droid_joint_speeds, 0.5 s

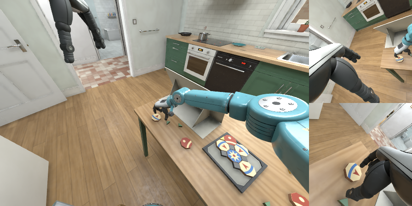R joints 94 4 -112 60 104 -33 -10, 582 61 56, 0 0 -100, 49 87 0, 45, tips 15 6 124, 15 88 125, 6 43 74. L joints 123 50 -56 114 92 -115 61, 401 237 468, 0 0 -100, -100 0 0, 96, tips 15 12 123, 21 -106 124, 4 -106 125. Torso joints 298. Base. Camera 155 17 541, 73 14 -67, 19 -98 0

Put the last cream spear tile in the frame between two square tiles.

[-0.01, -0.02, 0.01, -0.03, 0.01, -0.01, -0.02, 0.53, 0.000, 0.000, 0.000, 0.000, 0.000, 0.000, 0.000, 0.000, 0.000, -0.01, 0.01, 0.00, 0.00, 0.00, 0.01, -0.02, 0.00, 0.000, 0.000, 0.000, 0.000, 0.000, 0.000, 0.000, 0.000, 0.000, 0.000, 0.037, 0.057, 0.000]
